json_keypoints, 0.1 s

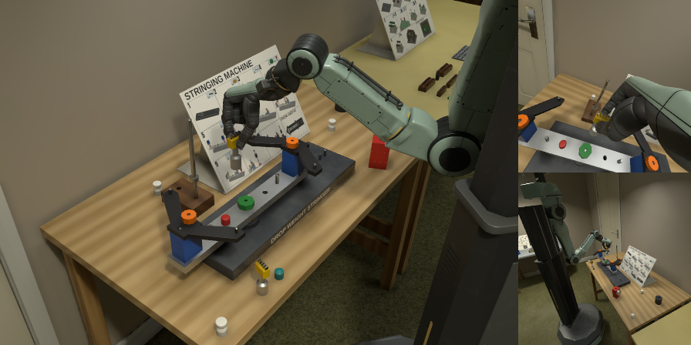R 295 442 272, -11 22 -97, 84 54 3, 2, tips 20 41 148, 21 71 150, 8 54 76, -14 52 67. Base. Camera -672 580 895, 79 -16 -59, -19 -98 1
{"arm": {"points": [309.2, 415.1, 387.7, 286.1, 435.6, 271.3, 304.9, 447.8, 271.8], "thumb": [20.0, 40.9, 148.3], "index": [21.5, 71.3, 150.2], "middle": [8.3, 53.6, 75.9], "ring": [-13.8, 51.7, 67.5]}, "base": [0.0, 0.0, 0.000]}

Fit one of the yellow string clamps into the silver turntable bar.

{"arm": {"points": [270.8, 442.1, 382.5, 247.6, 462.9, 266.1, 263.7, 474.8, 266.8], "thumb": [23.5, 65.9, 139.2], "index": [25.5, 47.1, 140.2], "middle": [8.3, 53.1, 76.6]}, "base": [0.0, 0.0, 0.001]}
